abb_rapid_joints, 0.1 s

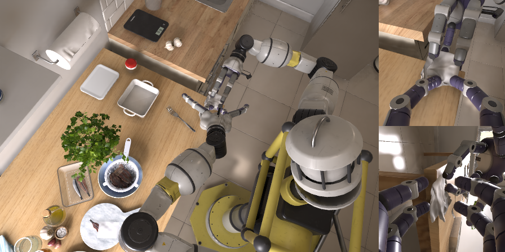R joints 145 115 -145 116 140 -77 -79, 432 -457 16, 9 95 -31, 3 31 95, 52, tips 30 -39 234, 29 39 234, -29 39 234, -29 -39 234. L joints 97 0 -101 115 -146 39 -18, 436 -398 44, 19 -84 -50, -98 -22 -1, 202, tips 29 158 208, 29 -164 206, -29 -12 234, -29 31 234. Torso joints 521. Camera 462 322 1295, 4 -40 -91, -93 -35 11
T_ROB_R: MoveAbsJ [145.3,114.7,-145.3,115.9,140.3,-76.9,-78.8], vmax, fine, tool0;
T_ROB_R: g_MoveTo 51.9;
T_ROB_R: Set_thumb [29.6,-38.6,234.1];
T_ROB_R: Set_index [29.5,38.9,234.4];
T_ROB_R: Set_middle [-29.5,38.7,234.5];
T_ROB_R: Set_ring [-29.5,-39.0,234.3];
T_ROB_L: MoveAbsJ [97.4,0.1,-100.9,115.5,-145.8,38.6,-18.4], vmax, fine, tool0;
T_ROB_L: g_MoveTo 201.7;
T_ROB_L: Set_thumb [29.5,158.5,208.0];
T_ROB_L: Set_index [29.5,-164.1,205.8];
T_ROB_L: Set_middle [-29.5,-12.5,234.1];
T_ROB_L: Set_ring [-29.5,30.6,234.1];
Set_torso [521.5];

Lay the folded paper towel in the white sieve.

T_ROB_R: MoveAbsJ [145.2,114.9,-145.3,115.8,140.4,-77.1,-79.0], vmax, fine, tool0;
T_ROB_R: g_MoveTo 43.5;
T_ROB_R: Set_thumb [29.6,-34.7,234.1];
T_ROB_R: Set_index [29.5,33.9,234.4];
T_ROB_R: Set_middle [-29.5,33.7,234.5];
T_ROB_R: Set_ring [-29.5,-35.0,234.3];
T_ROB_L: MoveAbsJ [97.2,0.0,-100.9,115.5,-145.9,38.6,-18.4], vmax, fine, tool0;
T_ROB_L: Set_middle [-29.5,-13.3,234.2];
T_ROB_L: Set_ring [-29.5,31.8,235.0];
